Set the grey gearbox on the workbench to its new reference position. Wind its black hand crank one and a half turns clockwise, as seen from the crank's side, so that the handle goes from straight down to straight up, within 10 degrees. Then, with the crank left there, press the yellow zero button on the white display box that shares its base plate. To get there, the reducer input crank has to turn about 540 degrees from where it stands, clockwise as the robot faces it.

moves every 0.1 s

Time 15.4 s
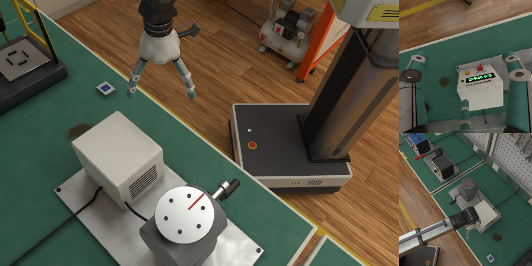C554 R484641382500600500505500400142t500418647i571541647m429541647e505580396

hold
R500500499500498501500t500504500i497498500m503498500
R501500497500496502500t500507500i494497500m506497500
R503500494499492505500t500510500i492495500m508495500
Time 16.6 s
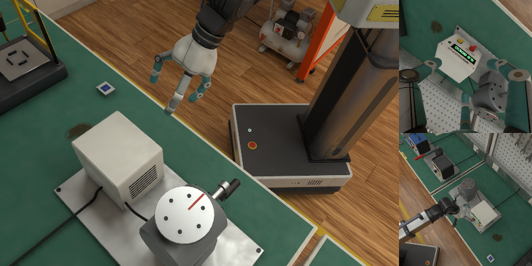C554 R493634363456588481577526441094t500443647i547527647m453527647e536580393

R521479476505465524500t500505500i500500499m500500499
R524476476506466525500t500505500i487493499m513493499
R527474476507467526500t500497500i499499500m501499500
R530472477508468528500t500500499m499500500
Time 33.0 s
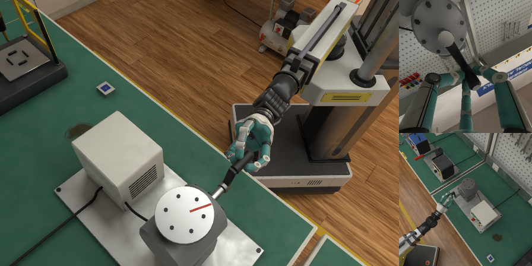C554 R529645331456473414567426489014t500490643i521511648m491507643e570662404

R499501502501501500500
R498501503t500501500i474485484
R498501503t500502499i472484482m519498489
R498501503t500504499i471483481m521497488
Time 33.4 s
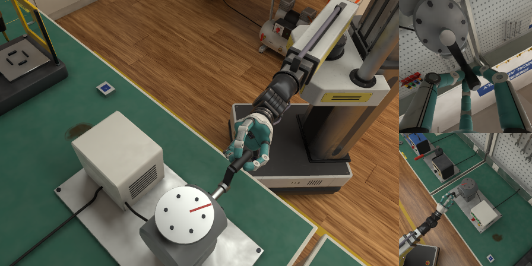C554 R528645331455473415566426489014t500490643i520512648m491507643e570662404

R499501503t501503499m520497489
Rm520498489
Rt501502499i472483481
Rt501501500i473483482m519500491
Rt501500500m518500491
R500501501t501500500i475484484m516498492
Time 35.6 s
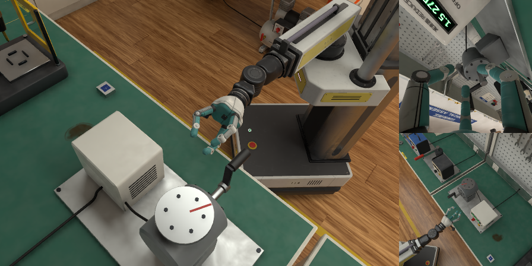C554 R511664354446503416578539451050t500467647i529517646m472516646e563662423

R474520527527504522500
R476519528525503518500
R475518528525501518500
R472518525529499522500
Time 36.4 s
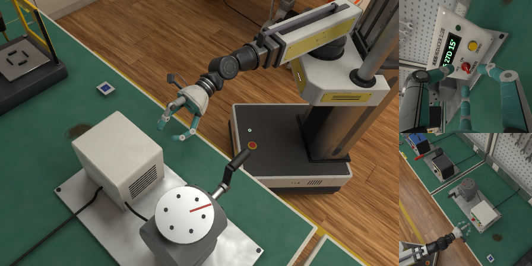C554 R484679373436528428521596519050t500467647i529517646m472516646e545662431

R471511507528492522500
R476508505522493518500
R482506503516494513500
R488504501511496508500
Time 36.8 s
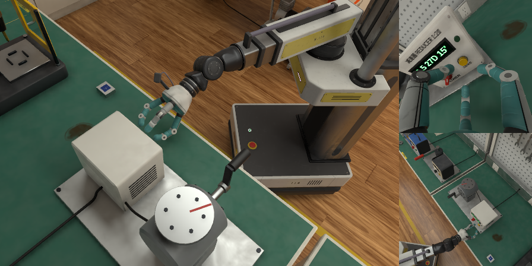C554 R474683375435535432491585552050t500467647i529517646m472516646e535662430

R493502501506498504500
R498501501
hold
R500500500500500500500
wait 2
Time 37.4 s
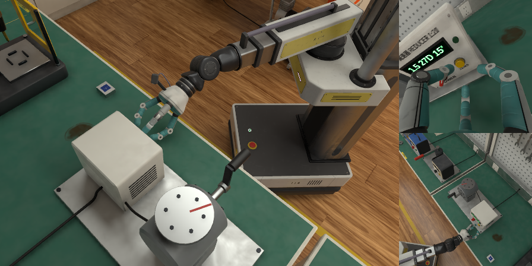C554 R472684376435536433487582556050t500467647i529517646m472516646e534662429

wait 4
R499500499t500504500i497498500m502499501
R498500497t500507500i494497500m505497501
R497500496t500510500i492495500m508495500
R496500496t500511500i491494500m509494500
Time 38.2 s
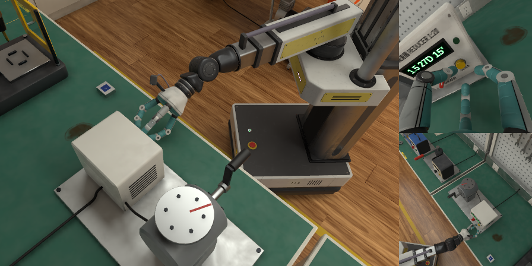C554 R471684374435536433487582556035t500476647i523513647m478513647e533662429

R496500496t500511500i490494500m510494500
R496500496t500511500i490494500m510494500
R497500496t500506500i491495500
R497500496t500505500i495498500m505497500
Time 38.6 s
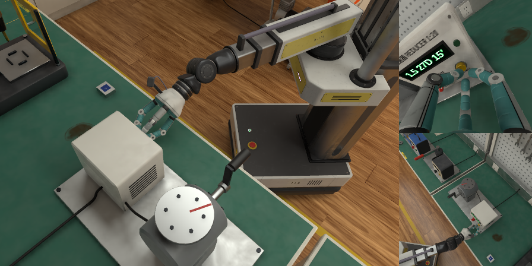C554 R469684373435536433487581556011t500487647i512507647m488507647e531662427

R496499496t500502499i498499499m502499499
R496500497500499500500t500507497i493496496m509495496
R497500497t500501500i499499500m502499500
R497500497t500503499i496498498m504498498
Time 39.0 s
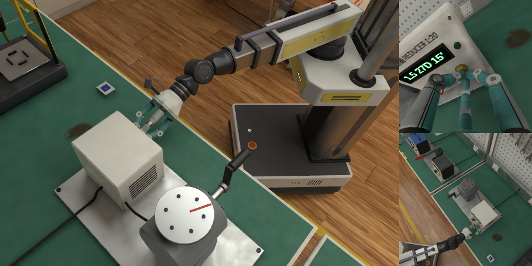C554 R468684371436536432486582556002t500491646i508505645m492505646e529662426

R497500497t500508496i490494494m509495494
R497500497t500497501i501500501m499501501
R497500497t500496502
R497500496
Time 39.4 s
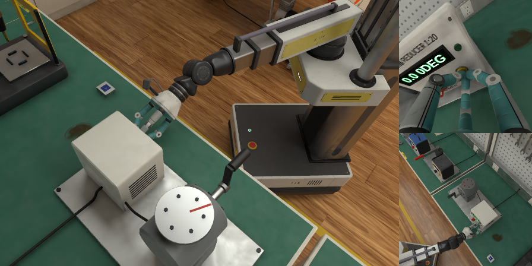C554 R467684370436536432487581556002t500493645i508505646m492505646e528662425

R496500496
R500500500t500494503
hold
Rt500493503
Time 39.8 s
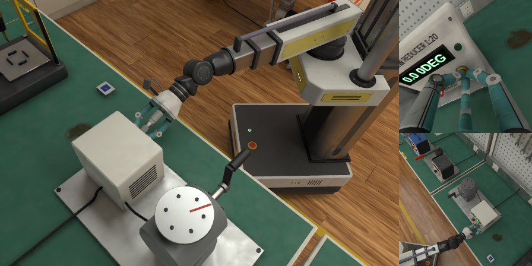C554 R467684371436536432486582556003t500491646i509505646m491506647e529662425

Rt500494503
Rt500493503
hold
R500500500
R503500503t500492503
R507499507t500493503
R510499511
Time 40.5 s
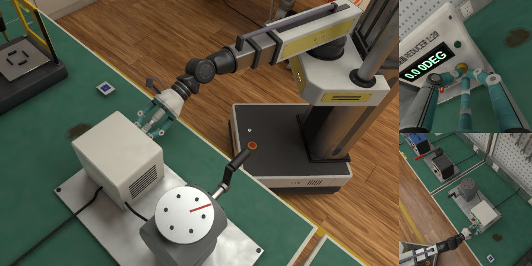C554 R469684373436536432486582556008t500485648i509505646m491506647e530662426

R511500512500501500500t500499501
R507500508t500504499
Rt500505498
Rt500504498
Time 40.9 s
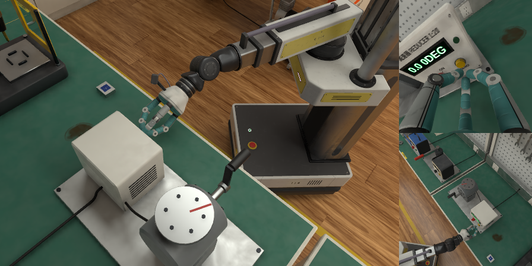C554 R472684375435536433487582556005t500488647i509505646m491506647e534662429

hold
Rt500499499i502501500m498501500
R502500502t500495500i505503500m495502500
R504500504t500492500i508505500m492504500
R507499508t500490500i509506500m490505500
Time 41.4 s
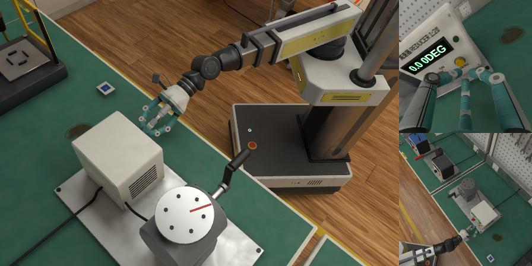C554 R473684377435536433487582556017t500483647i515508646m486508646e534662430

R510497511499501501500t500489500i510506500m490506500
R512495513498501502500t500489500i510506500m490506500
R513493513498501503500t500489500i510506500m490506500
R513491514498501504500t500489500i510506500m489506500
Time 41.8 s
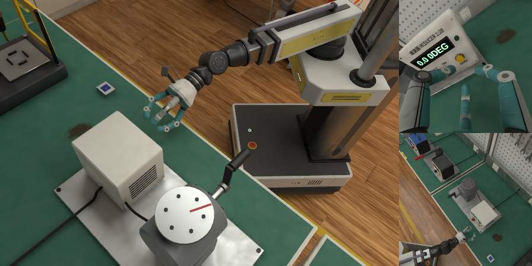C554 R478682382433532433485583554045t500469647i526515646m474515646e540662435

R513489514497501505500t500489500i510506500m489506500
R512488513496501505500t500489500i510506500m490506500
R511489511496501504500t500492500i508505500m492505500
R507491508497501504500t500495500m495503500
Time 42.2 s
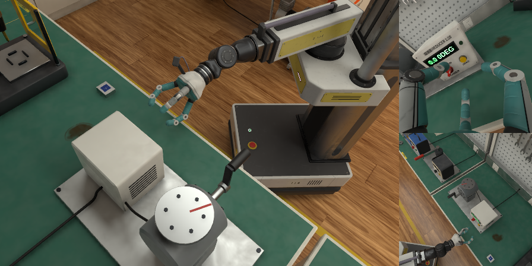C554 R483677387430524433480584550071t500456647i537522646m463522647e548662440

R504494505
R501497502
hold
hold
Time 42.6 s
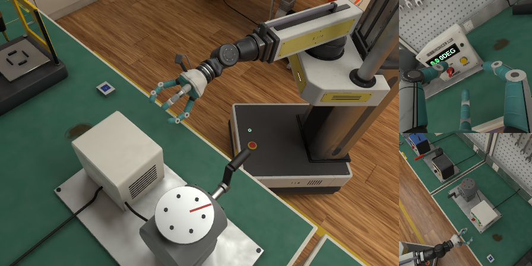C554 R483676388430522433479584550074t500455647i538523646m461522647e549662442

hold
R500500500500500500500
hold
hold
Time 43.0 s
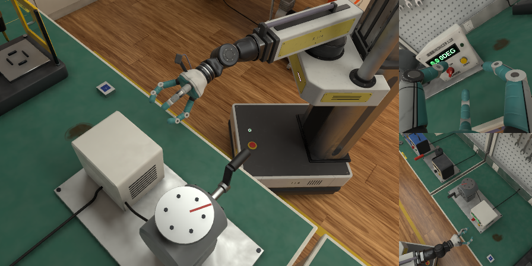C554 R483676388430522433479584550074t500455647i538523646m461523647e549662442

hold
hold
hold
hold
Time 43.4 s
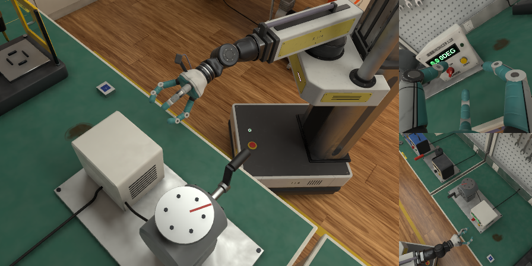C554 R483676388430522433479584550074t500455647i538523646m461523647e549662442

done
